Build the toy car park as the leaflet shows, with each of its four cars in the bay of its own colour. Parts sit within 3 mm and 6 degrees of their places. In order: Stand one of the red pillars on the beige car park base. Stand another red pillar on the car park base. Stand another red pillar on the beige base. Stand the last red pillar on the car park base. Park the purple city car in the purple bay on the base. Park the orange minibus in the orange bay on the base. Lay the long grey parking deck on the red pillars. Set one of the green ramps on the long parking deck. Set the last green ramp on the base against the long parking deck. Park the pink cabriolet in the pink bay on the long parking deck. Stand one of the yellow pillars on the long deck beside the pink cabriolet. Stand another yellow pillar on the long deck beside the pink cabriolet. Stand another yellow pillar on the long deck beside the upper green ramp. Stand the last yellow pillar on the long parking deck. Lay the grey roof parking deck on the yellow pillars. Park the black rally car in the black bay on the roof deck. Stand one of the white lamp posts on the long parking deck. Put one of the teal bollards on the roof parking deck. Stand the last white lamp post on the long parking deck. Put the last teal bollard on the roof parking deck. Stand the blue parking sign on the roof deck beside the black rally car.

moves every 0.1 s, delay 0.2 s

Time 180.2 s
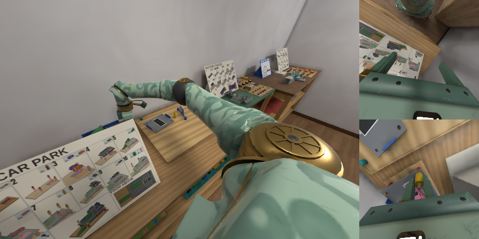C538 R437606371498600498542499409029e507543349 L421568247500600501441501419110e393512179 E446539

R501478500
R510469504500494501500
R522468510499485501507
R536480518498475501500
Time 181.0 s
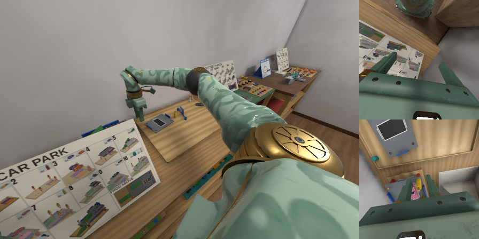C538 R451594378496600495570500429036e521535354 L421568247500600501441501419110e393512179 E446539

R557507525496461500500
R558507525496461500500
R558506524496461499500
R559505523496461499500
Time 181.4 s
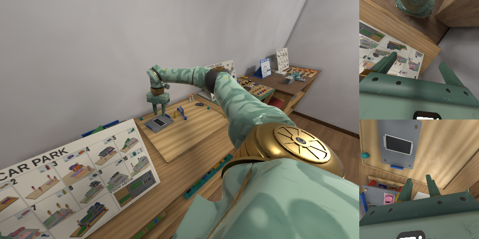C538 R475597390498599489598500480036e537535356 L421568247500600501441501419110e393512179 E446539

R559506522496461499500
R560506522496461498500
R561506522497460497500
R561506520497461497500
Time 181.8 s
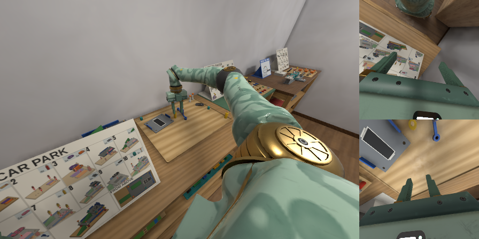C538 R501600400506599485593500537036e546535356 L421568247500600501441501419110e393512179 E446539

R561506520497461497500
R561505520498462496500
R561505519498464496500
R559506517499465497500
